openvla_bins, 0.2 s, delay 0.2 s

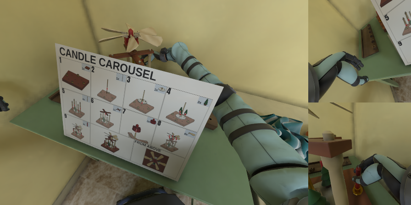R -68 -221 573, -77 57 29, -45 -80 39, 8, tips 13 27 104, 20 46 105, 5 49 106. L -420 31 271, -8 64 76, 17 77 -62, 27, tips 12 -19 104, 20 -59 105, 5 -59 105. Base. Head -14 32. Camera 392, 8 -64 -77

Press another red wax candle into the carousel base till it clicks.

127 132 132 128 128 128 0 128 129 127 128 127 128 128 127 128 128 128 128 128 128 128 87 128 128 128 128 128 128 128 128 128 128 128 128 128 128
